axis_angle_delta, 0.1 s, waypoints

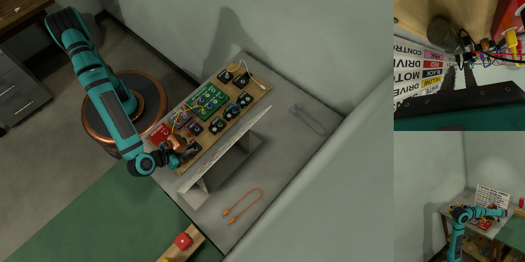R 692 144 68, 0 86 -50, -100 0 0, 21. Camera 1059 23 1019, -39 18 -90, 55 84 -7

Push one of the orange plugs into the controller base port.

position: 0.0 -1.1 1.7; rotation: 0.61 -0.76 0.23 0.5
